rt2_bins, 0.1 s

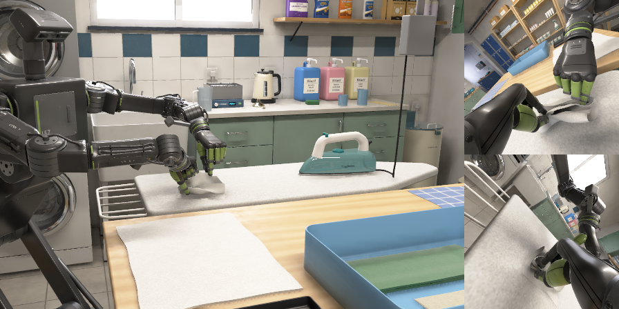R 526 86 25, 13 36 -93, -51 83 25, 0, tips 14 37 125, 17 50 125, 7 45 63, -10 43 56, -22 42 51. L 558 174 60, 19 -21 -96, -87 42 -27, 0, tips 14 -38 125, 17 -51 126, 6 -45 63, -10 -43 56, -22 -42 51. Camera 1248 -1046 462, -44 87 -24, 89 45 1

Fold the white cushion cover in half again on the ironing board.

0 128 128 128 128 128 128 255 128 128 128 128 128 128 128 128 128 128 128 128 128 128 128 123 128 127 129 129 138 255 128 128 128 128 128 128 128 128 128 128 128 128 128 128 128
